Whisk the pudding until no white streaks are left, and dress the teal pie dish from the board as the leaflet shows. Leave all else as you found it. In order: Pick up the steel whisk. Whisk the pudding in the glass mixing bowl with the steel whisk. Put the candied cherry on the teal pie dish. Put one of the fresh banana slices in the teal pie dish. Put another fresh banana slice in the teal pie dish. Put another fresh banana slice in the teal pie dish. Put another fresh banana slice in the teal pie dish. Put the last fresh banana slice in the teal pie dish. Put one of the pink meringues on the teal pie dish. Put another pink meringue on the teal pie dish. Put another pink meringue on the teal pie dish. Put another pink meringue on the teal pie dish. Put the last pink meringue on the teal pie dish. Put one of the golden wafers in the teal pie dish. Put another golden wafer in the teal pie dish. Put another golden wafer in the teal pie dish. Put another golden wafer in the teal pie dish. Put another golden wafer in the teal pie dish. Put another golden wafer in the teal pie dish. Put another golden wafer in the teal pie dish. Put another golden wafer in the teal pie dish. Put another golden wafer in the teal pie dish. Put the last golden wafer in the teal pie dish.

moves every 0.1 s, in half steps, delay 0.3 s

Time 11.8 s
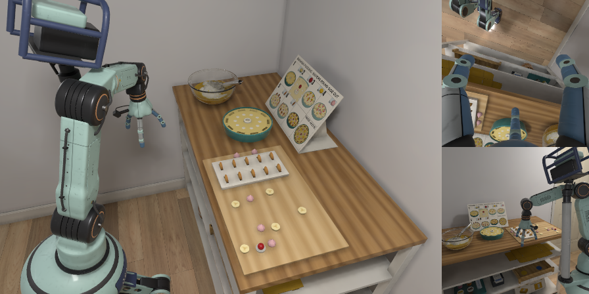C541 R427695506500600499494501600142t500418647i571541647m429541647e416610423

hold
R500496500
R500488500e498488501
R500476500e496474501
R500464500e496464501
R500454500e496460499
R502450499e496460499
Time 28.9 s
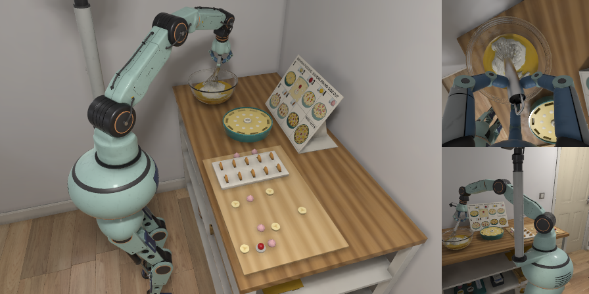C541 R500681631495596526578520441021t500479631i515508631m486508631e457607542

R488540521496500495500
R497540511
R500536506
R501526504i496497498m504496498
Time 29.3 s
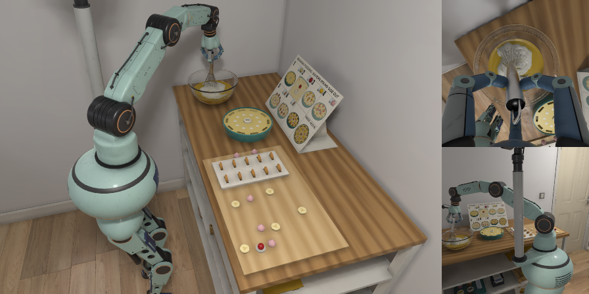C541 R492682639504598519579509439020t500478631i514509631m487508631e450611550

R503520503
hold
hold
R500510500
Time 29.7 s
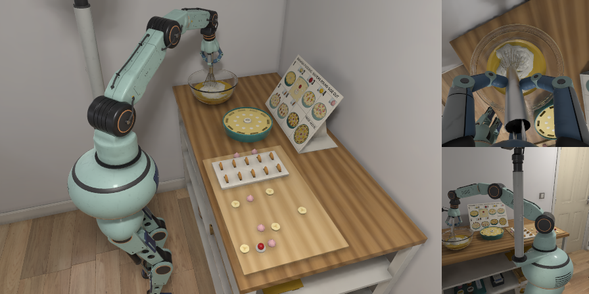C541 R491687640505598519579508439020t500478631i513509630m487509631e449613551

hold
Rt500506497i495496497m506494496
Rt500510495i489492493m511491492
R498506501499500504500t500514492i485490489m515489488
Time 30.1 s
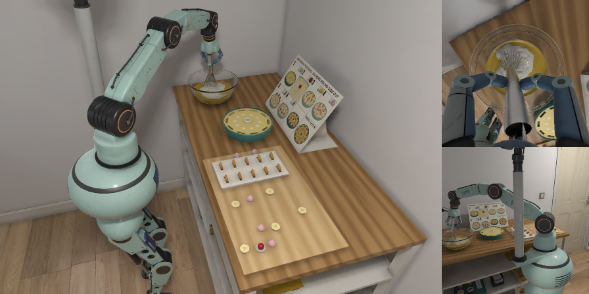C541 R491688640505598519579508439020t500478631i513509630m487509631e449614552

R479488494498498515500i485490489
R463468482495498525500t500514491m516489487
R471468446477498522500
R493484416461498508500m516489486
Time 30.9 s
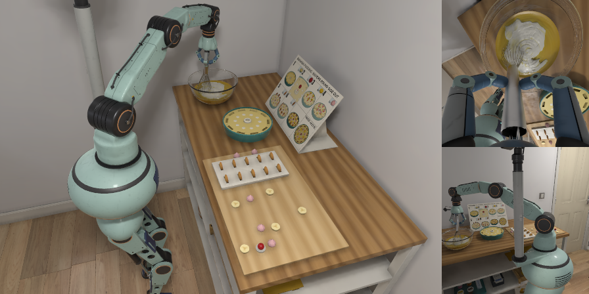C541 R487682627494600500579505438019t500479632i513508631m487509632e450612550

R517506581539496490500
R466504580540496515500
R429500541521496533500
R415496491498496542500m515488486
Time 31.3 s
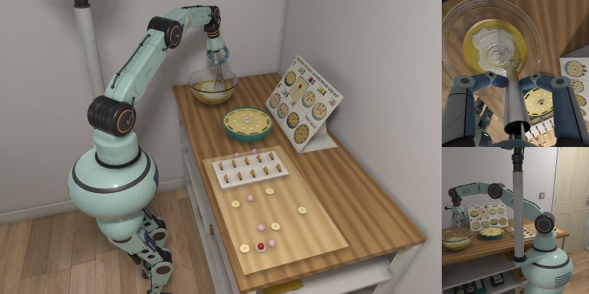C541 R501683632517598508578491438019t500478632i513508631m487509631e450613551

R442494442474496531500
R484494415459498510500
R536498426464500486500
R574500456477500465500
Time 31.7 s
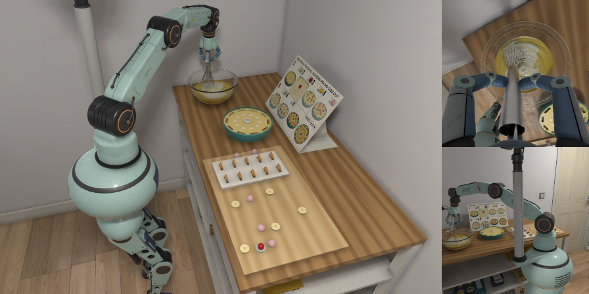C541 R486683637494599515578514439019t500478632i513508631m487508632e450613551

R583504510502500460500
R566506557525498467500
R517506581539496492500
R466504580540496515500
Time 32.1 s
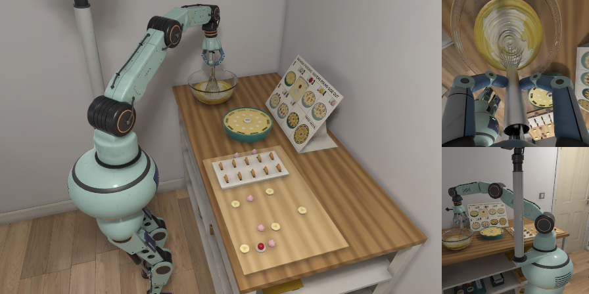C541 R496683625509600495578490438019t500478632i513508631m487509632e450613551

R430500538521496533500m515487486
R415496491498496542500
R443494444474498531500
R484494415459498510500t500515490i486491490
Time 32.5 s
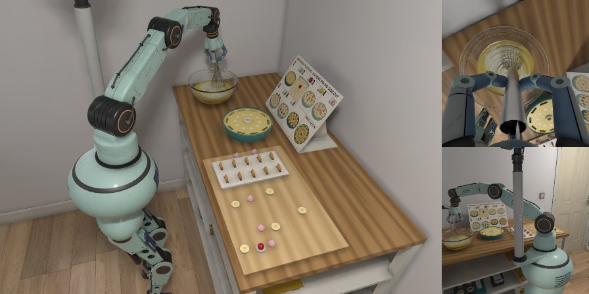C541 R495684640508598520579506439019t500478632i513508631m487508632e450614551

R536498426464498484500
R574500454477500465500
R580504509503500461500
R566506557526498469500
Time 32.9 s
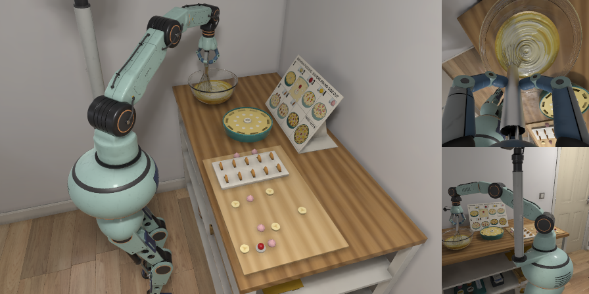C541 R487682627495600500579504438019t500478632i512508631m486508632e450612551

R518506580539498490500
R467504577538496515500
R429500528516496533500
R422498470487496540500
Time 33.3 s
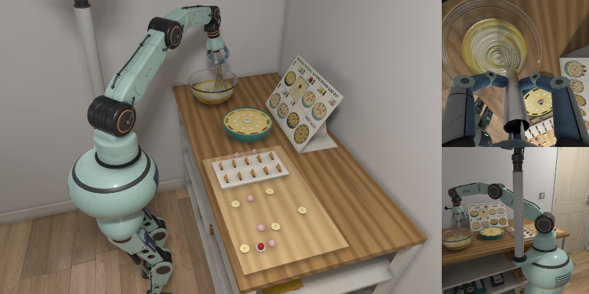C541 R502683632517598507578491438019t500478632i512508632m486508632e450614551

R462496432469498520500
R516496424463500495500t500515489i487490489
R558500463482502474500
R572504516508500466500
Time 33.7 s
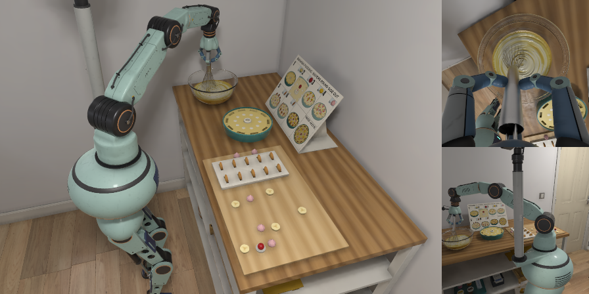C541 R488683634496599511578510439019t500478632i512508631m486508632e450613551

R534506556526498484500
R485504574535498506500
R442500549525498526500
R424496505505496538500
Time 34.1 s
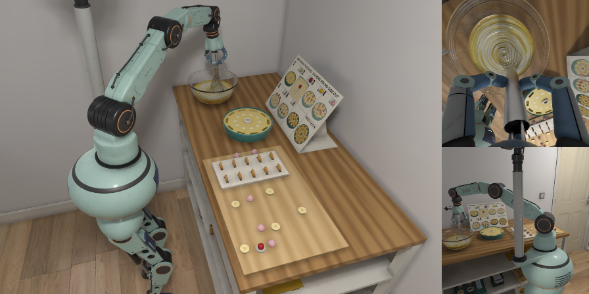C541 R499683630513599505578493438019t500478632i512508632m486508632e450613551

R445492452480496529500
R485494419461498510500
R536496426462500485500
R574500456476500463500
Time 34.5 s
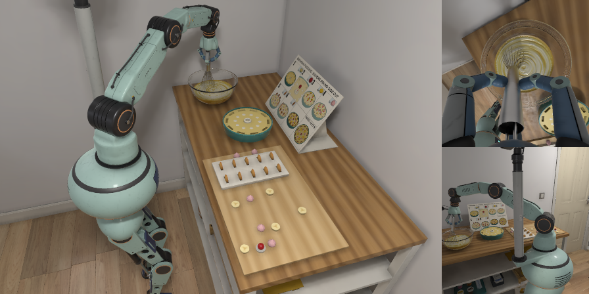C541 R486683637494599515578514439019t500478632i512508631m486507632e450613551

R581504511502500460500
R565504555526498469500
R518504580539496492500
R468504579540496515500
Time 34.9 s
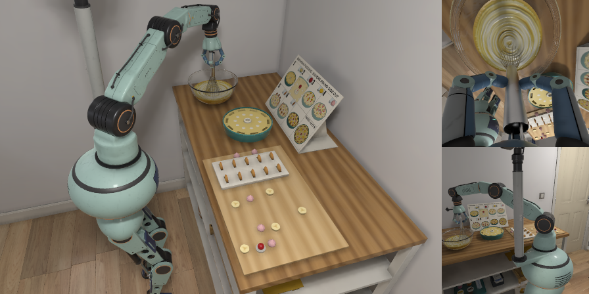C541 R496683625509599495578490438019t500478632i512508632m486508632e450613551

R428500539521496533500
R414496493498496542500
R441494445476498530500t500516489i488490490
R484496415459498510500
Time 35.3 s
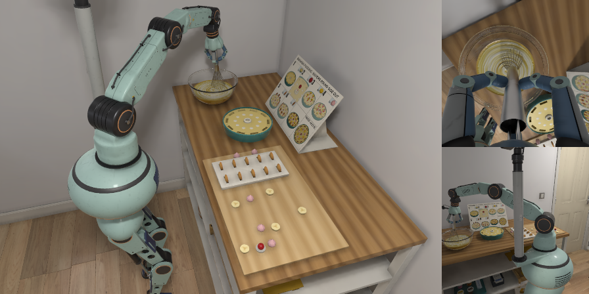C541 R496684640508598519579506439019t500478632i513507632m486508632e450614551

R535498424462498485500
R574500456477500465500
R582502508503500461500
R568506557527498466500
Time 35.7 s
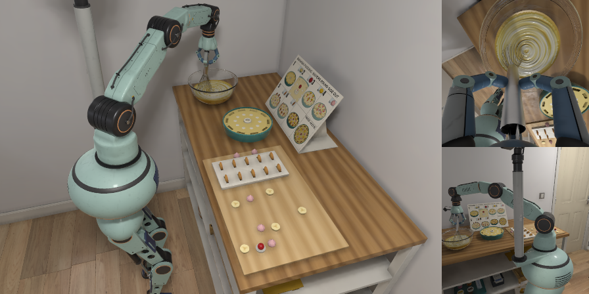C541 R487683627494600500578505438019t500478632i513508632m486508632e450612551

R517506581539496490500
R466504580538496515500
R429500541521496533500
R415496491498496542500
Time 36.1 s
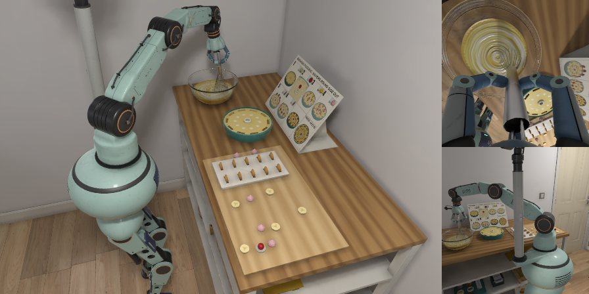C541 R502683633517598508578491438019t500478632i513507632m487508631e450614551

R442494442476498530500
R484494415459498510500
R535496424462498485500
R574500456477500465500
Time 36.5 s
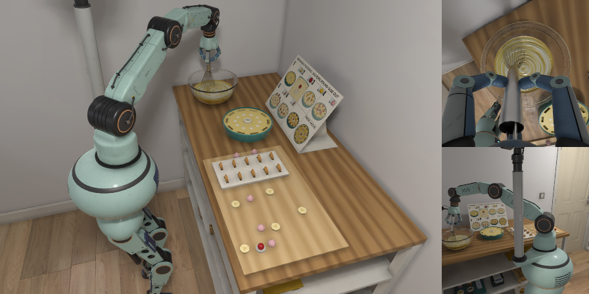C541 R486683637494599515578514439019t500478632i513507632m487508632e450613551

R580504509503500461500
R565506555525498467500
R517506581539498490500
R468504579540496515500t500515489i486491489m515487487
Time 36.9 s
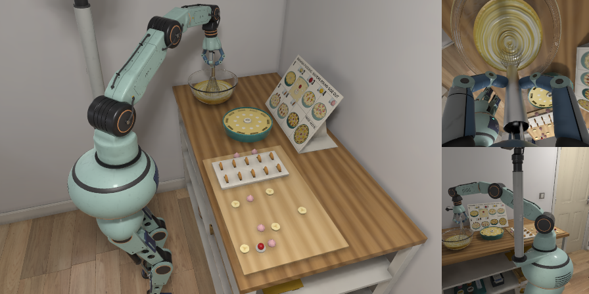C541 R496683625508600495578491438019t500479631i513507632m487508632e450613551

R431500528516496533500
R421496468487496540500
R462496432469498520500
R517496426463500495500
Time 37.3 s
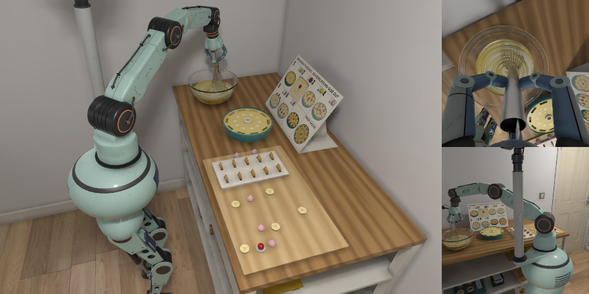C541 R496684640508598519579505438019t500478632i513507632m487508632e450614551

R558500465482500474500
R572504516506500465500
R534504556526500484500
R489504574537498503500
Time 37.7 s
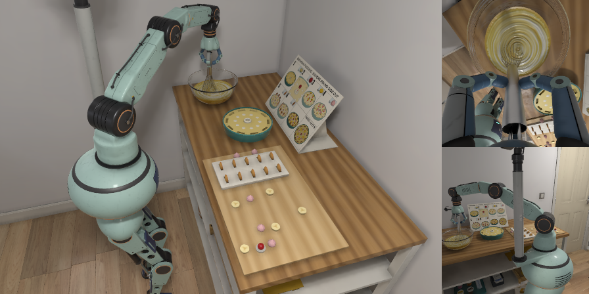C541 R492683627502600499579498438019t500479631i513507632m486508632e450613551

R482502551527498506500
hold
hold
hold
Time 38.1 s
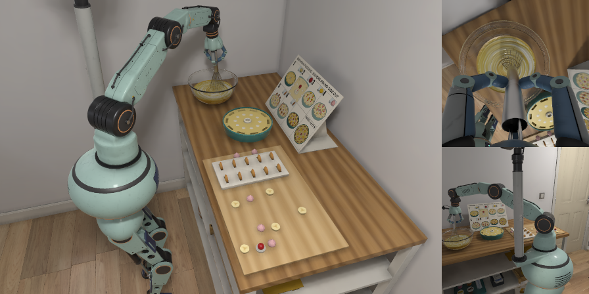C541 R496684639510598517579503438019t500479631i513507632m486507632e450614551

hold
R473496508506498513500
R449490510506496525500
R439488473487496531500
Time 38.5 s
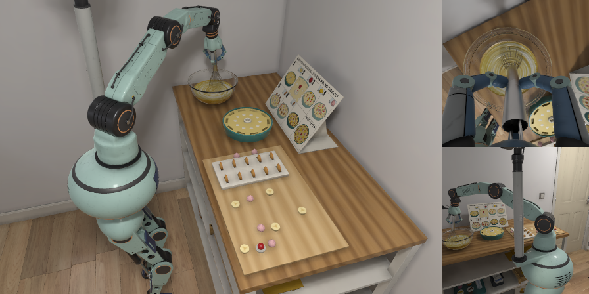C541 R496684640509598520579505439019t500479631i513507632m486507632e450613551

R447492431467496529500
R494494414458498505500
R546496419457500478500
R583500464479502458500
